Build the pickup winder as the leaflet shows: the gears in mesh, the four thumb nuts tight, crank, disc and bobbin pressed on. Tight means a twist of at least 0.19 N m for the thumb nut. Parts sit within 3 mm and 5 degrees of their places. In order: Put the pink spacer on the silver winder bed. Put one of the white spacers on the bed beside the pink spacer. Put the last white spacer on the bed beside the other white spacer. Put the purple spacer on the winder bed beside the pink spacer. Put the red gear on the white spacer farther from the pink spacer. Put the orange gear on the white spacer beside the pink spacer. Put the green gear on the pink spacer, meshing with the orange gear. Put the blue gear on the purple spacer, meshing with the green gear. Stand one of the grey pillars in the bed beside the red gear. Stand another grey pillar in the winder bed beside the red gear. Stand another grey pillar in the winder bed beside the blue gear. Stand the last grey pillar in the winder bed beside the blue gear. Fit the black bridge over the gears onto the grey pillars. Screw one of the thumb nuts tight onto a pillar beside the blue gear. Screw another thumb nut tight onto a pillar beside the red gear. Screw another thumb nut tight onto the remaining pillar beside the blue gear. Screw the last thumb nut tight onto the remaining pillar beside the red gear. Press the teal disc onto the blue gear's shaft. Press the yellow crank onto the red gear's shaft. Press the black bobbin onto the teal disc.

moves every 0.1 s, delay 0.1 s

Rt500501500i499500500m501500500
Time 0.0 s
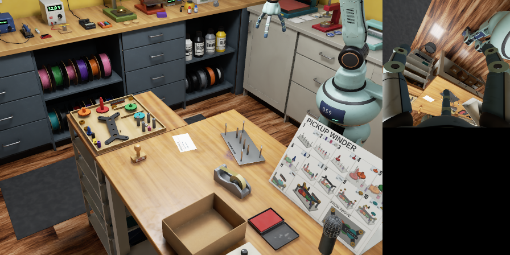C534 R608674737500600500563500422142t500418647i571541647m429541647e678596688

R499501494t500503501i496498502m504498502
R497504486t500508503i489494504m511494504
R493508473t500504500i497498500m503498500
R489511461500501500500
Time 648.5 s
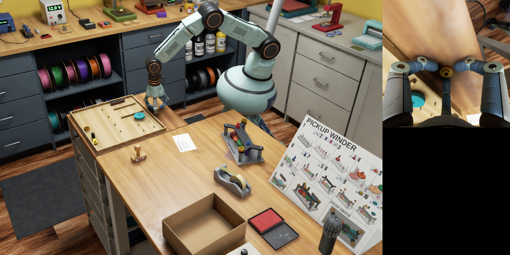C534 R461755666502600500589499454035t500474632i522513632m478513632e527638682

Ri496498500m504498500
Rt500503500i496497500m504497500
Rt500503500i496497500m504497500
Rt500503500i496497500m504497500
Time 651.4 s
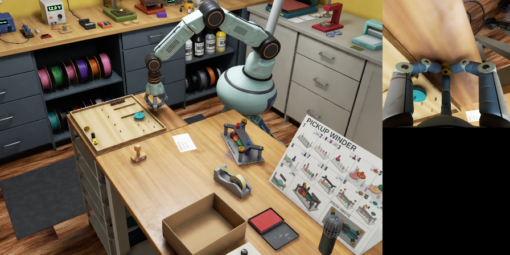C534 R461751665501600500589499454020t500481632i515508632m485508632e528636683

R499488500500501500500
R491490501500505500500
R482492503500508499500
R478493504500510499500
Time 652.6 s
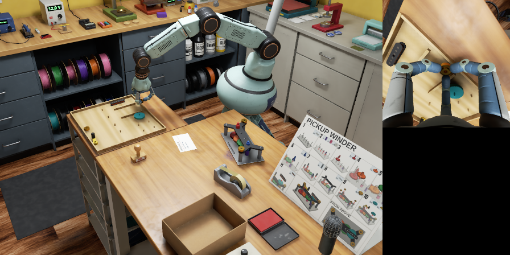C534 R441743668490599514570517431019t500481632i515508632m485508632e523645682

R479502503508508508500t500503499i497497498m503498499
R480502503509508507500
R479501503509508508500m504498498
R480501504508508508500m503498498
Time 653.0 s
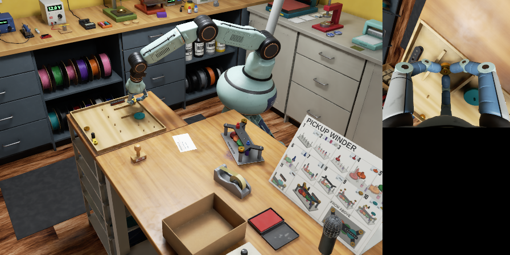C534 R431744670482594529557535426019t500481632i515508632m485508633e519657678

R482501504507507507500
R489504503505505505500
R496507501
R500508500
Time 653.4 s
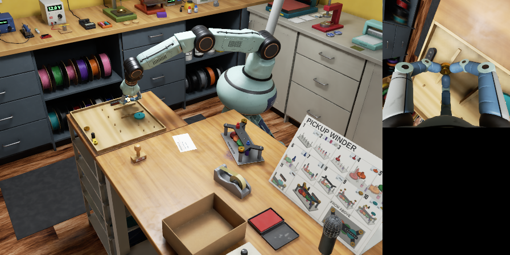C534 R425744672477589539547545424019t500481633i515507632m485508633e518665677

R500507500i498498498m502499498
hold
hold
R500500500
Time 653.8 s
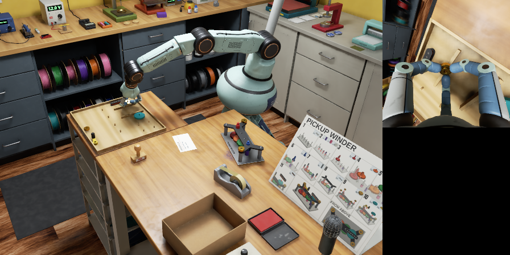C534 R425747672476589539547546424019t500481632i515508632m485508632e517666677

hold
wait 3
R501501499
R501502497
R501502497
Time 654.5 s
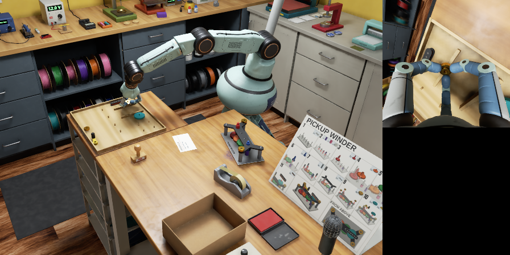C534 R425748671476589539547546424019t500481632i515508632m485508632e517667676

R501502497
R501503499
R501503500
R500503500
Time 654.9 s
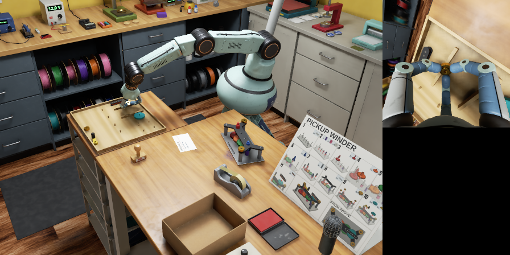C534 R425749671476589539547546424019t500481632i515508632m485508632e517667676

R500503500
R500502500
hold
hold
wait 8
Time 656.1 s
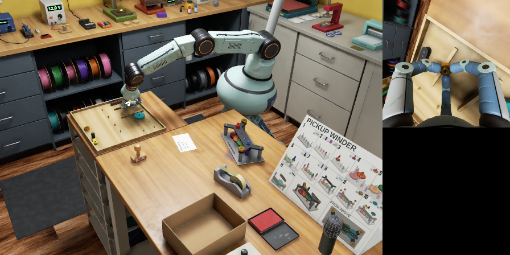C534 R425750671476589539547546424019t500481632i515508632m485508632e517668676

hold
Rt500502499i499499500m501499500
Rt500501500i499500500m501500500
Rt500498500i502501500m498501500
Rt500495500i504502500m496502500
Rt500489500i510506500m490506500
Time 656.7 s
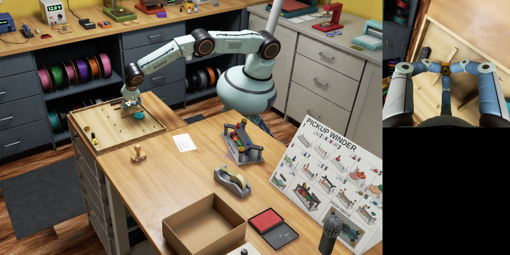C534 R425750671476589539547546424023t500479632i516508632m483509632e517668676

hold
Rt500495500
Ri503502500
hold
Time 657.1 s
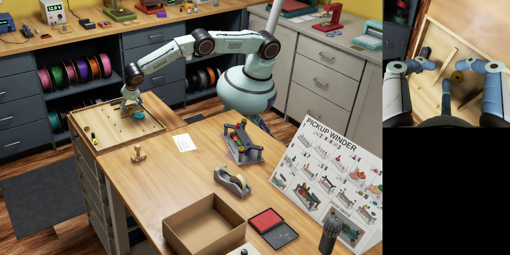C534 R425750671476589539547546424041t500471633i525513633m475514633e517668676

hold
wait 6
R500495500
R500489499
R501487499
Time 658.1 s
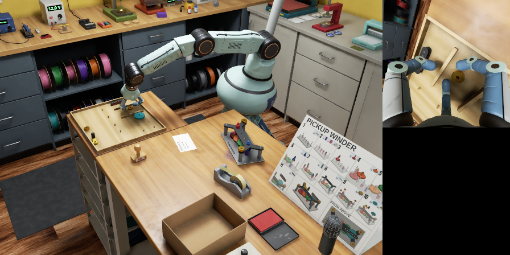C534 R425748671476589539547546424042t500471633i525514633m475514633e518666676

R501488499500499499500t500499500i501501500m499501500
R501491499499493497500
R501495498497487494500t500498500i501501500m498501500
R502497498496485493500i501501500
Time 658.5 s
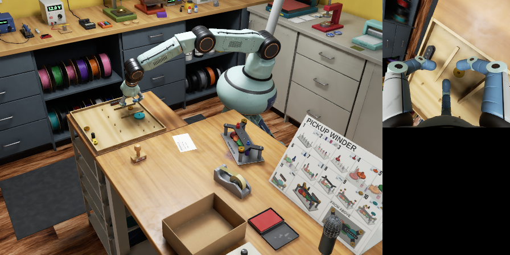C534 R425744670476590537551544426044t500470632i526515633m474515633e518663676

R502497498496484493500t500498500i502501500m498501500
R502497498496484493500m499501500
R502497498496484493500t500498501i502501501m499501501
R502498498496484493500
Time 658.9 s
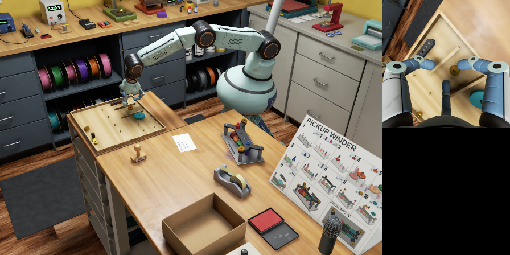C534 R427743669479594526573533440048t500468633i528516633m472516633e518658680

R502498498496484493500t500498502i502501502m498501502
R502497498496484493500i501501502
R501497498496485493500t500498503i502501503m498501503
R501497497496485493500t500499501i501501502
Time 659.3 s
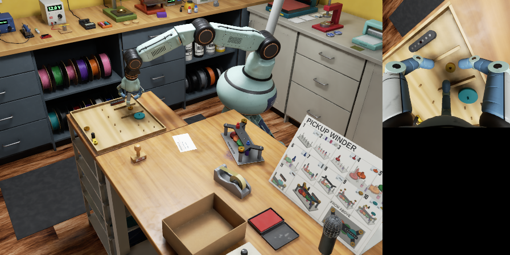C534 R428742668483597517587523456052t500466634i530517635m471517634e518657682

R502498497496484493500t500498503i502501503m498501503
R502498498496484493500
R501497498496484492500t500498502i501501502m499501502
R501498498496484492500
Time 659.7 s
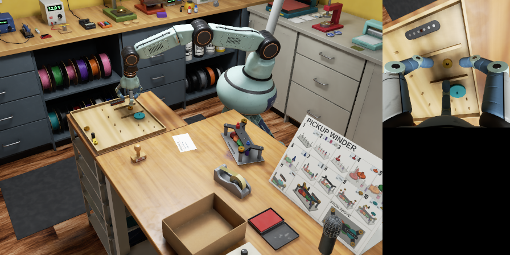C534 R428741666491599508597511477057t500464638i532518638m468518638e516660685

R502498497496485493500t500498501i501501501m499501501
R502498498496488495500t500499501m499500501
R501499499498492496500
hold
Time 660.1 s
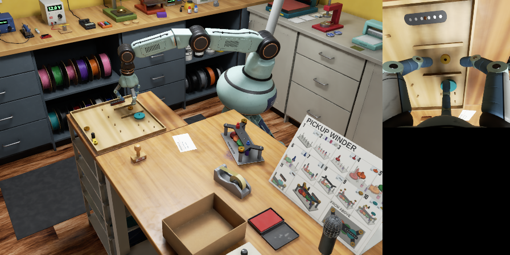C534 R429739665500600501600500500060t500462639i533519639m467519639e512671687

hold
hold
hold
Rt500497502i502501502m499501502
Rt500487506i510506506m490506506
